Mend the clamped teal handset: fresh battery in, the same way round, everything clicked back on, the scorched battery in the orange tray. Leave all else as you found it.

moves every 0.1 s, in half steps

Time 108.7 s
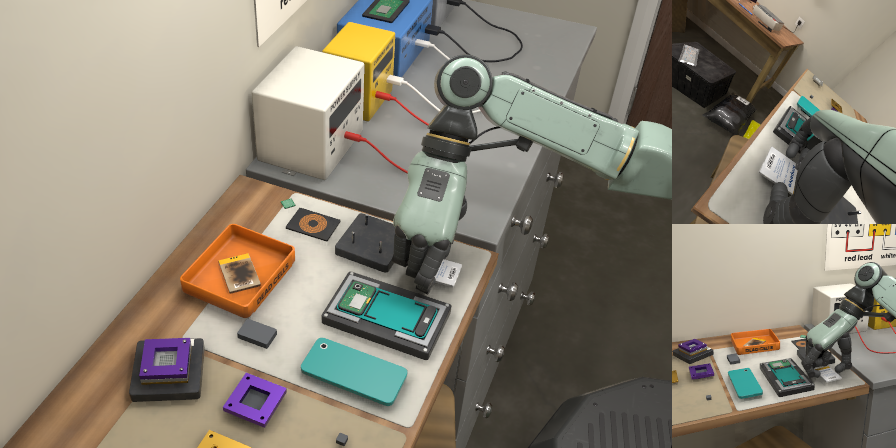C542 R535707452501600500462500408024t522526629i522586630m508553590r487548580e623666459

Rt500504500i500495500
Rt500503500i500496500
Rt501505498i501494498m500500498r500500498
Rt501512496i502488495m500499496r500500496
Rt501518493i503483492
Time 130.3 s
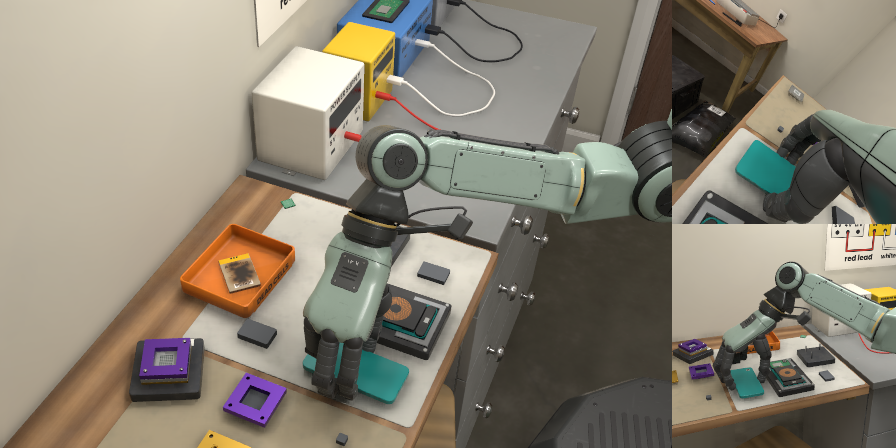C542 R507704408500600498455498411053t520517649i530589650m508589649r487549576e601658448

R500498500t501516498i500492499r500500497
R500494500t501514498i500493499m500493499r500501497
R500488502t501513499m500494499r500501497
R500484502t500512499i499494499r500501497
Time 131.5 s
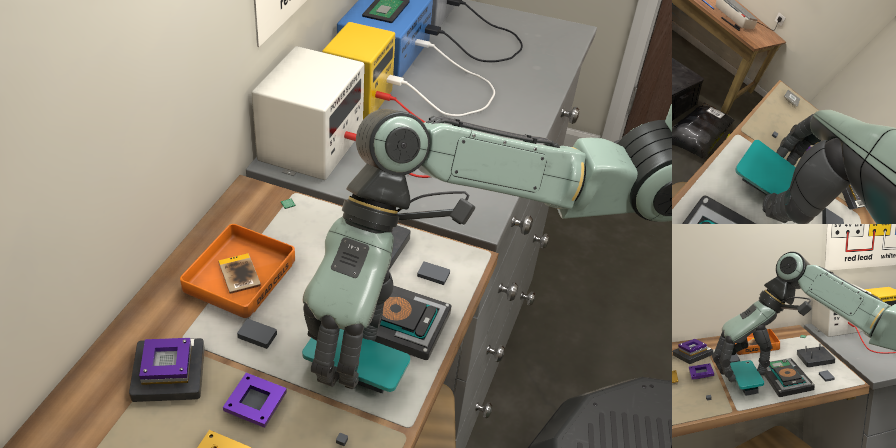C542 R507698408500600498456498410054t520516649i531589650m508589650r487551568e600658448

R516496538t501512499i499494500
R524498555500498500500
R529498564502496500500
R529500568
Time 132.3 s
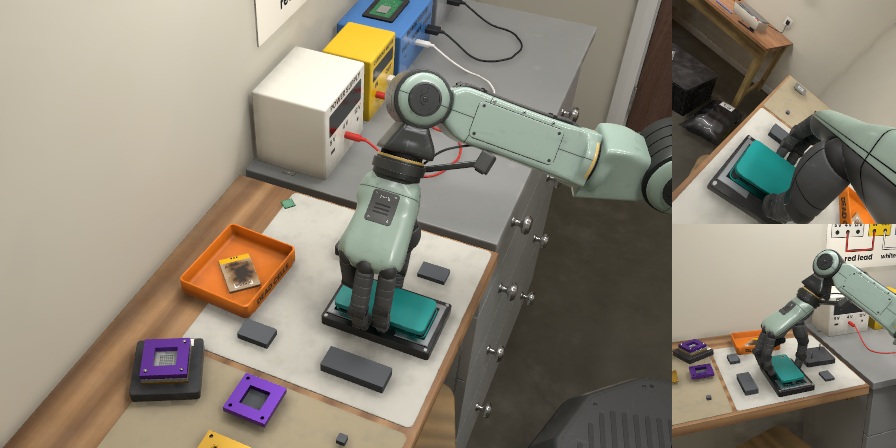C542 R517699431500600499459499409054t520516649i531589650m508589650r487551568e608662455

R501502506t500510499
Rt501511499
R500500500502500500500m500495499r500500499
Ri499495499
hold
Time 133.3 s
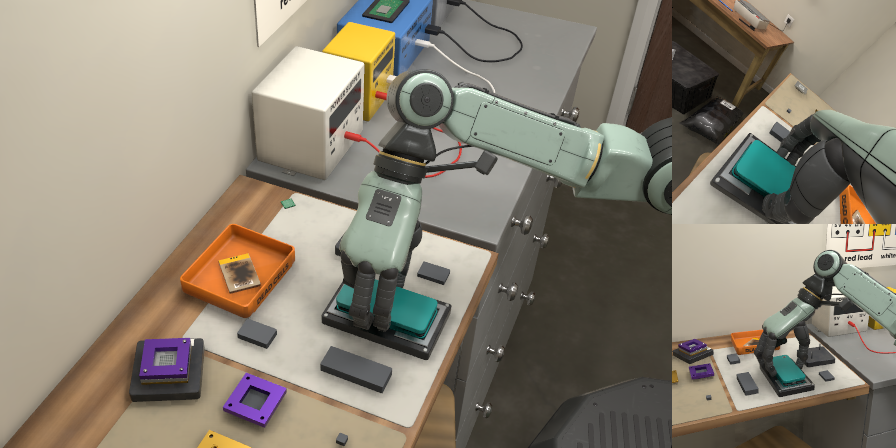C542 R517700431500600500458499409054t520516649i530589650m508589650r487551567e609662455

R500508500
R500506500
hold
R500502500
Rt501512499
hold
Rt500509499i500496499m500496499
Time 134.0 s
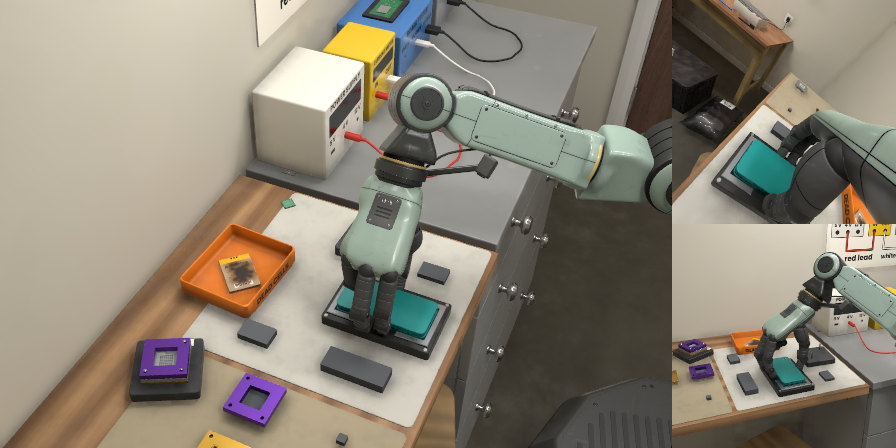C542 R517701431500600500458500409054t520516649i530589650m508589650r487551567e609662455

Rt500503500i500499500m500499500
Rt500499500i500501500m500501500
hold
Rt500499500i500501500m500501500
Rt500499500i500501500m500501500
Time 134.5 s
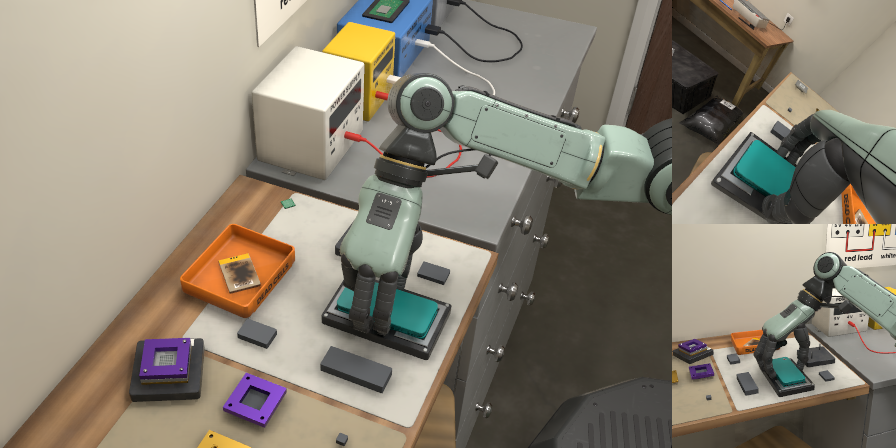C542 R517701431500600500458500409057t520515649i531590650m508591650r487551567e609662455

Rt500497500i500504500m500503500
Rt500493500i500510500m500508500r500499503
Rt500491500i500514500m500510500r500497507
Ri500513500r500497508
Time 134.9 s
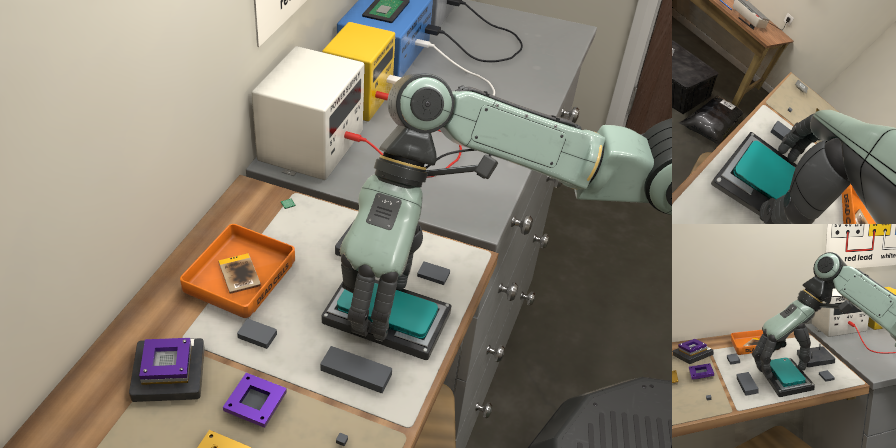C542 R517701431500600500458499409075t520507649i531602650m508599650r487549572e609662455

Rt500499500i500504500m500505500r500499507
Rt500503500i500498500r500500505
Rt500505500i500496500
R500500500r500500502
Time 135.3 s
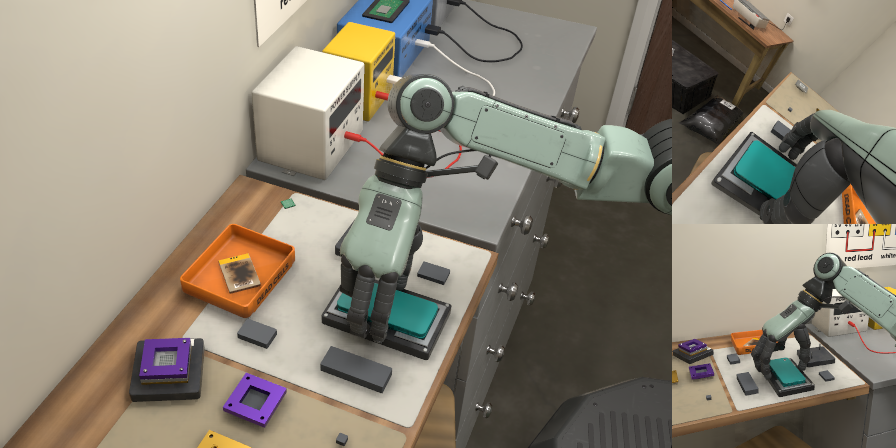C542 R517701431500600500458499409073t520510649i531602650m508602650r487548579e609662455

hold
Rm500499500
R500498500
R500488500
R502476502
R508478517
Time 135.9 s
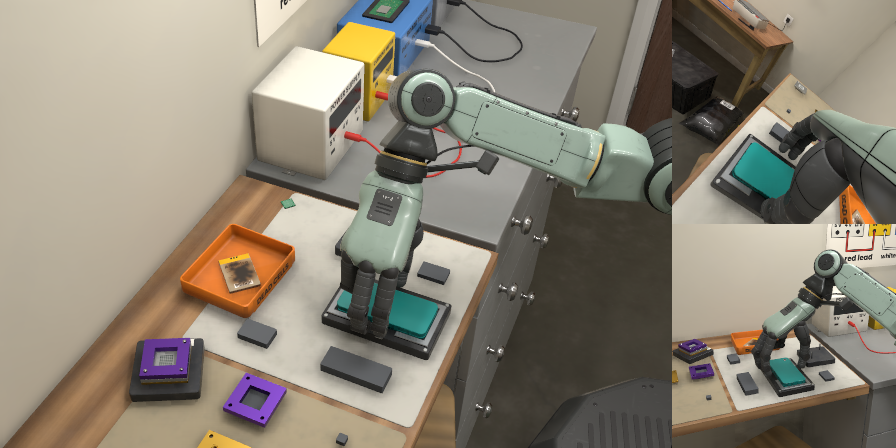C542 R517698431499600500458499409072t520511649i531602650m508601650r487548579e609662456

R516486536500500498500
R523494547500502498500
R523500547500502498500
R515506532
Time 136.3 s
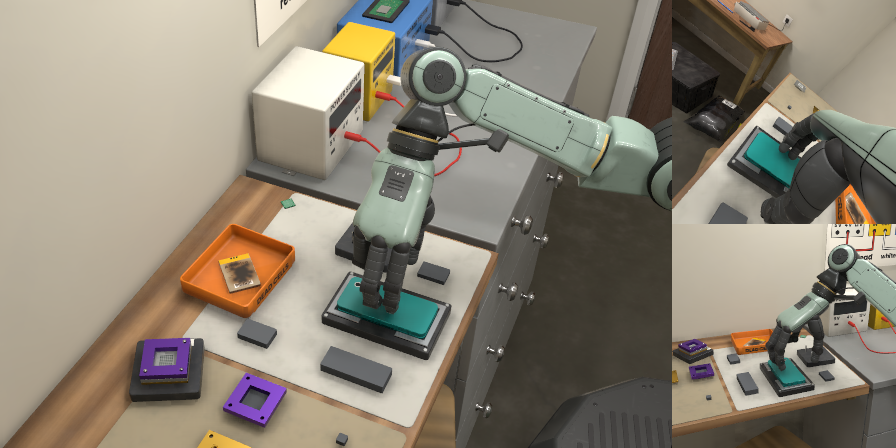C542 R522696440500600500457500410072t520511649i531602650m508601650r487548579e612663458

R507512513500500498500
R502516504
R500514500
R500512500m500501500
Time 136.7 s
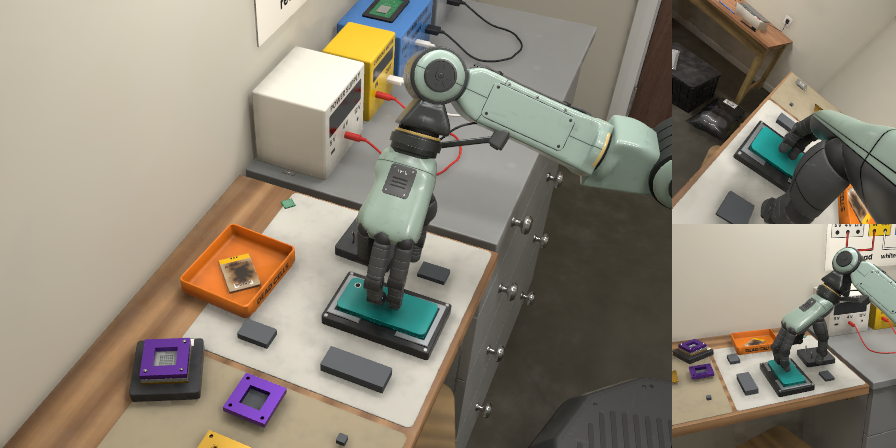C542 R523698442500600499457499410072t520511649i531601650m508601649r487548579e613663458

R500510502
R500504502m500501501
R500496500
R500488500
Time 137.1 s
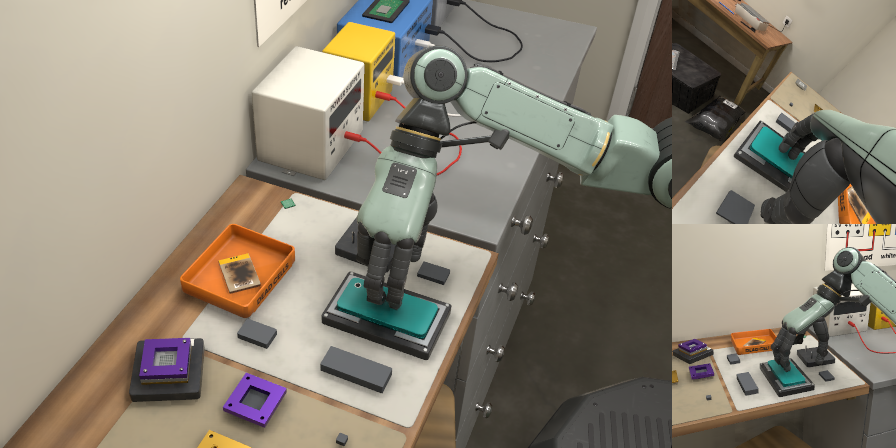C542 R523698442501600499457499410072t520511649i531602650m508602650r487548579e613663459

R500484500
hold
hold
R498500500
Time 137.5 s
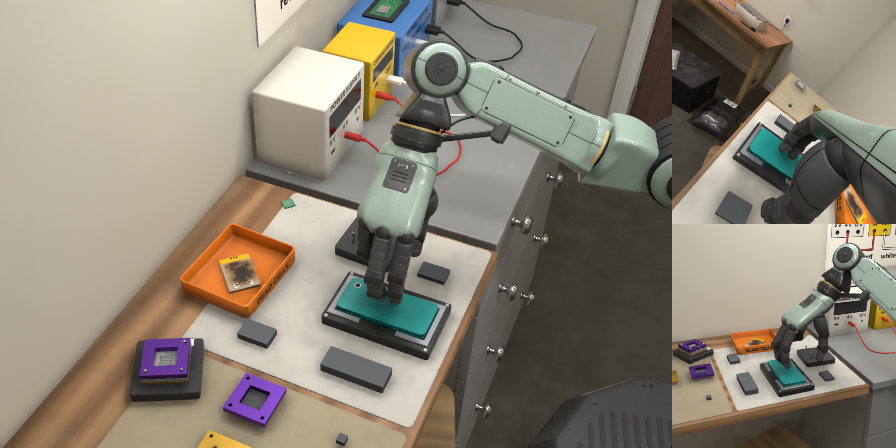C542 R523696442501600500457500410072t520511649i531602650m508602650r487548579e612663459

hold
R500496500t500498500i500502500m500501499
R502476500500506500500t500495500i500505500m500505499
R502454498500510500500t500492500i500508500m500508500
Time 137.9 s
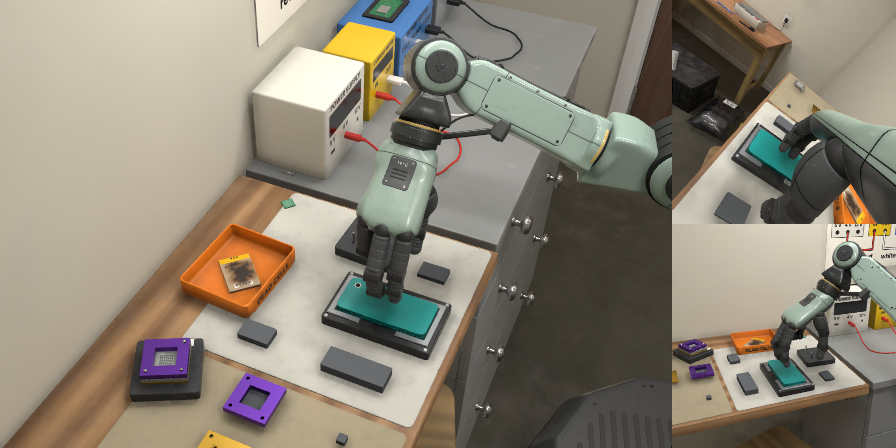C542 R523694442501600500455500410076t520509649i531604650m508604650r487548579e612663459

R506440497500512500500t500490500i500510500m500510500
R508434497500514498500t500489500i500510500m500510500
R508442497500514498500t500489500i500508500m500511500
R508454497500510500500t500489499i500510500m500511500
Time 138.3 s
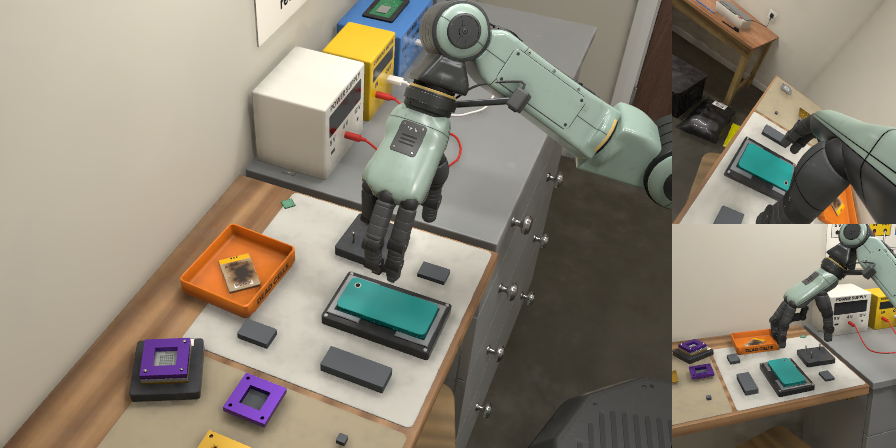C542 R524680441501600500447500415103t520495649i531617650m509617650r487548579e611662458

R504476498t500492499i500508499m500509500
Ri500505499
R500500500
Ri500501500
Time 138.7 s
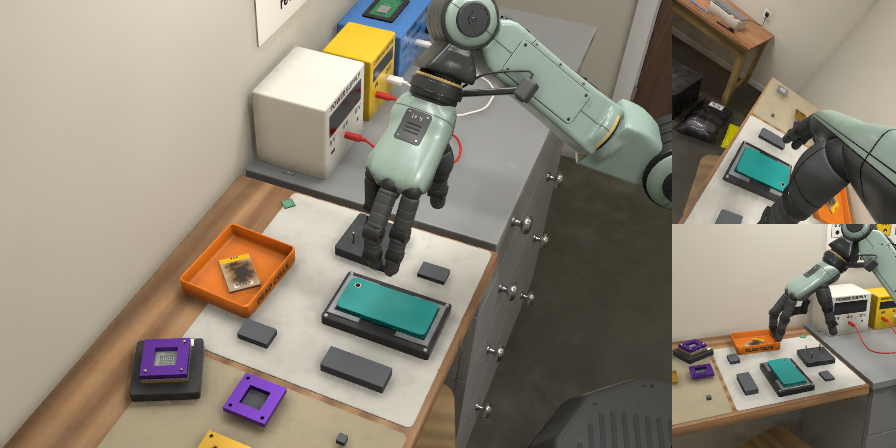C542 R525677441501600500445500416115t520487647i531625649m509626650r487548579e610662458

hold
hold
hold
hold
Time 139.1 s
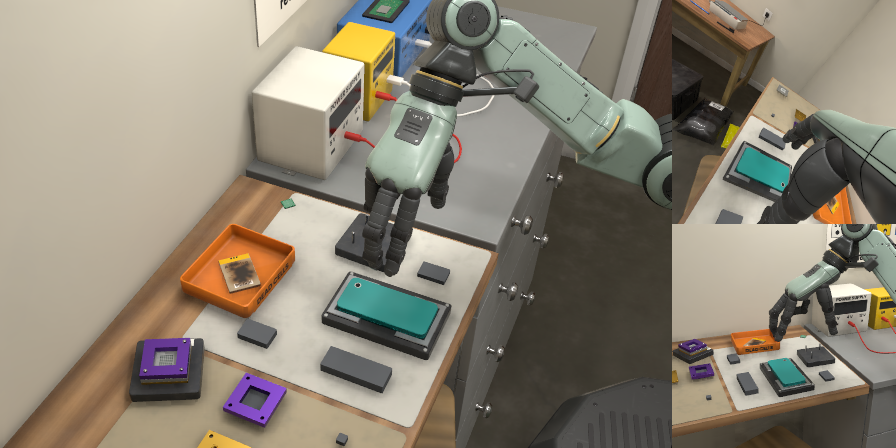C542 R525677441501600500445500416115t520487647i531625649m509626650r487548579e610662458

hold
hold
hold
hold
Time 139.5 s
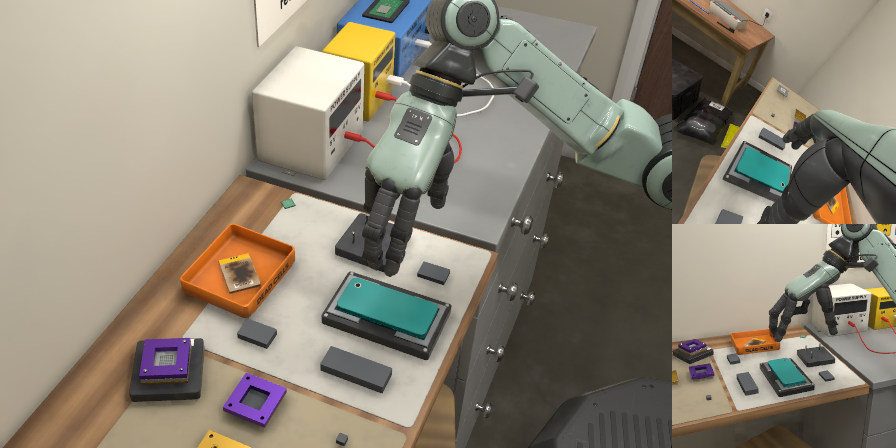C542 R525677441501600500445500416115t520487647i531625649m509626650r487548579e610662458

hold
hold
hold
hold
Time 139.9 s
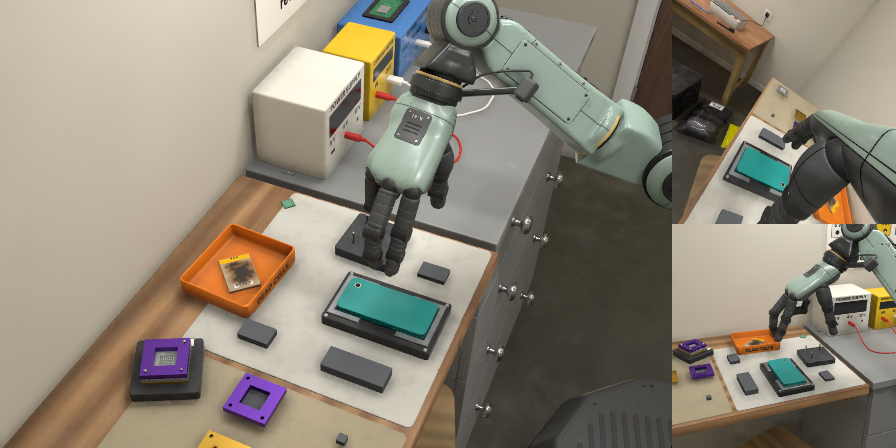C542 R525677441501600500445500416115t520487647i531625649m509626650r487548579e610662458

done
